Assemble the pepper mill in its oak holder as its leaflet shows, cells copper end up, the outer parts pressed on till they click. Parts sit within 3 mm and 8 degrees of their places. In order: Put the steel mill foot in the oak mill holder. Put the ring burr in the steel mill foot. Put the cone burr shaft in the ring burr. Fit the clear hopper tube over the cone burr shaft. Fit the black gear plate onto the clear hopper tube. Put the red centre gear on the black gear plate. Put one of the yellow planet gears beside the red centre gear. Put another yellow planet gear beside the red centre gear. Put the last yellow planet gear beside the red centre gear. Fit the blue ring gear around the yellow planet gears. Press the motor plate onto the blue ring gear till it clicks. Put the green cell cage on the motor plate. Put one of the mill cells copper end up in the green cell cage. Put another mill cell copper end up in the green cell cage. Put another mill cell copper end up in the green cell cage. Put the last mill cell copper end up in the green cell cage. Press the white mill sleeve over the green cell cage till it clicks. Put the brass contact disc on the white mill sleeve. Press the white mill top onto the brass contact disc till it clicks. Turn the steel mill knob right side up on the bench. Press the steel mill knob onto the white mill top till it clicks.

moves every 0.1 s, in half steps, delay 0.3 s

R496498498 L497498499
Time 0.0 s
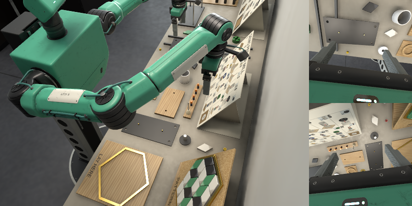C550 R530663408500600500461500408110e455630358 L508690532500600500462500408110e458671601

hold
R497500499e504500502 Le500496500
Re503496501 L496500500
Re503492498 Le497498499
Re503490498 Le497494499
Re502488496 Le496492498
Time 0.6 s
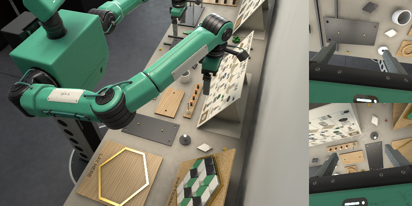C550 R531663408500600500461500408110e455630357 L509690532500600500462500408110e458671601

Re504486495 Le495494496
R496500498e504484495 Le493490497
Re504482495 Le492488498
Re504482495 Le491486496
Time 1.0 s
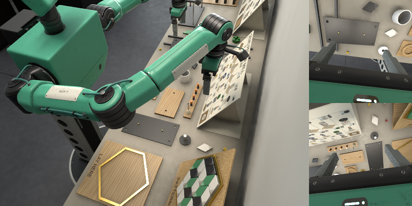C550 R531663408500600500461500408110e455627356 L508690532500600500462500408110e457671601

Re504480495 Le489482497
Re505480497 Le489480497
Re503480498 Le489480497
Re503482498 Le489480497
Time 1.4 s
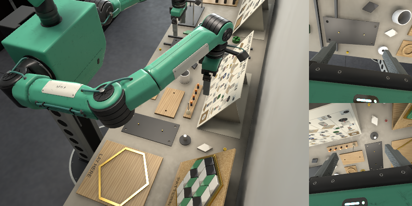C550 R530663408500600500461500408110e455623354 L508690532500600500462500408110e455669600

Re503484498 Le492480498
R496496498e503486501 L497496499e493480497
Re503488501 Le494482499
Re504490502 Le497484499
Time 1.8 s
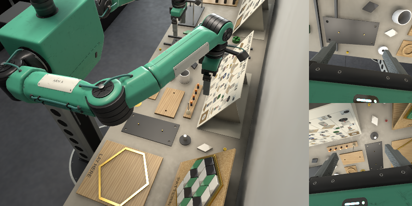C550 R530663408500600500461500408110e455619353 L508690532500600500462500408110e452666599

R496498500e502496503 Le499488498
L497496499
hold
hold
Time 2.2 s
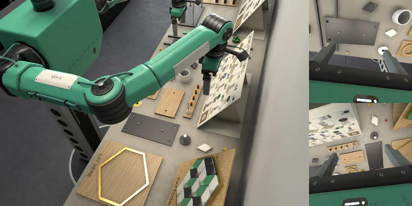C550 R530663407500600500461500408110e455616352 L508690532500600500461500408110e450663599

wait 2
L496496498
L500498496
L502500492
L504500488498502501500e515502493
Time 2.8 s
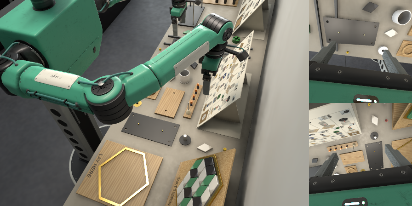C550 R530663408500600500461500408110e456616352 L508690532500600500462500408110e450662599

L506500487e515504493
L508502483496502500500
L511502479496504500500
L512504478497504502500
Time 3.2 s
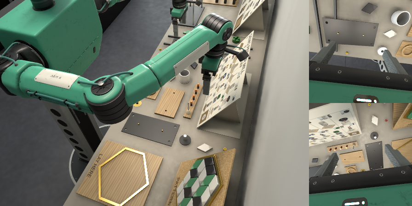C550 R530663408500600500461500408110e456616352 L509690531500600500461500408110e452662599

L516502476497504502500
L518504472496504500500e529500486
L518502472496504500500e531496485
L518502472e533492484
